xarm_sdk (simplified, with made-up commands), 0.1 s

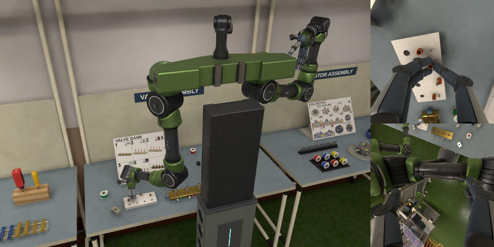R 164 -449 1665, -18 50 -85, 36 -77 -53, 126, tips 0 -75 146, 12 74 147, -12 74 147. L 370 371 856, 0 0 -100, 97 -26 0, 0, tips 0 10 145, 12 -8 146, -12 -6 146. Base. Camera -1059 483 2111, 84 -26 -48, -30 -95 0
right.set_servo_cartesian([163.6, -448.6, 1665.2, -148.1, -2.2, 23.9])
right.set_gripper_position(850)
right.move_thumb(0.0, -74.8, 145.6)
right.move_index(11.5, 73.6, 146.7)
right.move_middle(-11.5, 73.6, 146.7)
left.set_servo_cartesian([369.9, 371.1, 855.5, -180.0, 0.0, 75.1])
left.set_gripper_position(0)
left.move_thumb(0.0, 9.8, 145.0)
left.move_index(11.5, -8.4, 146.2)
left.move_middle(-11.5, -6.3, 146.3)
base.move(0.0, 0.0, 0.0)

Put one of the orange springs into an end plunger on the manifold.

right.set_servo_cartesian([163.7, -448.5, 1665.2, -148.1, -2.2, 23.9])
left.set_servo_cartesian([369.2, 371.9, 861.4, -180.0, 0.0, 75.1])
left.move_thumb(0.0, 8.5, 144.6)
left.move_index(11.5, -8.3, 145.6)
left.move_middle(-11.5, -5.0, 146.5)
base.move(-0.2, 0.0, 0.0)
